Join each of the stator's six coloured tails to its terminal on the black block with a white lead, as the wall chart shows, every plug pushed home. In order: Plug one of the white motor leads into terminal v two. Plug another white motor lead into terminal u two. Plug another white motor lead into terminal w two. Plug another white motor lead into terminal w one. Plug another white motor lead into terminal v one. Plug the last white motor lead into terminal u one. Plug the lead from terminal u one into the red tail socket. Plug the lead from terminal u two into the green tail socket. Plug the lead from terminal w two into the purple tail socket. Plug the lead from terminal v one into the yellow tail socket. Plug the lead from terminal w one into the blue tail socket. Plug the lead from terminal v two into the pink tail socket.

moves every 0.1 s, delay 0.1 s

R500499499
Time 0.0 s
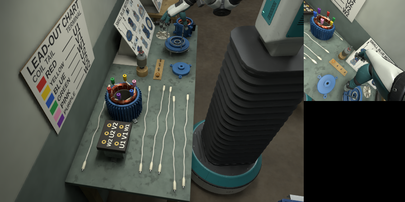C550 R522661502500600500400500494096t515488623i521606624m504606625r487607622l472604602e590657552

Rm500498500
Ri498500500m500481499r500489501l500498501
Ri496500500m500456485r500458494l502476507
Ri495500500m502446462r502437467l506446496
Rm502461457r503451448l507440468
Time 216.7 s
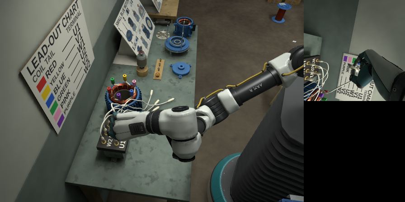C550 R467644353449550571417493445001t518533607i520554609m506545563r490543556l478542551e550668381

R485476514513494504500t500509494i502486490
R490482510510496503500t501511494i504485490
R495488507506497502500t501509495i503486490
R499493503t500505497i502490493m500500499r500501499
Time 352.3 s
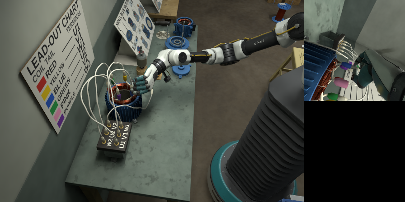C550 R471678417404522481517490402000t514536605i519556608m507545563r489543555l477542551e588679475

R502496499t505515491i504484489
R502497499t503511494i502488493
Rt501504498i501495498
Rt500499500i500501500
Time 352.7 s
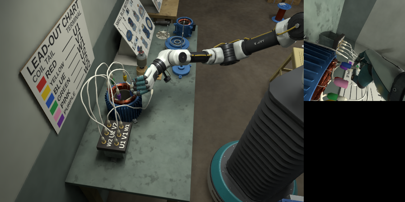C550 R471678417404521481517490402000t514536606i521556609m507545563r489543555l477542551e588679474

Rt500497500i498503500
Rt500495499i499504499
Rt501489502i498511499m500499505r500498504l501498503
Rt502494501i498509499m500498507r501496505l501497504
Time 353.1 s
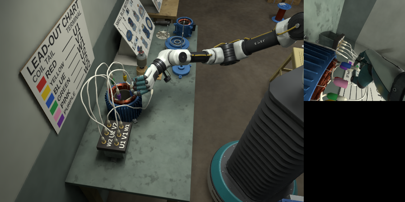C550 R471678417404521481517490402006t514531605i519560608m507545563r489543555l477542551e588679474

Rt503498501i499505500m500498508r500499505l501499503
R502498500m500500506r500500503l501500502
R504497500i500499500m500500504r500500502
R507496500r500500502l500500502
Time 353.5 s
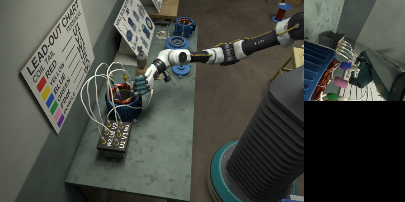C550 R471678417404521481517490402013t517527607i517567608m507543572r490541561l478540555e588679474

R511494501r500500502
R515493502r500500502l500500502
R517490502m499501501r500500502
R517489502r500500502l500500502
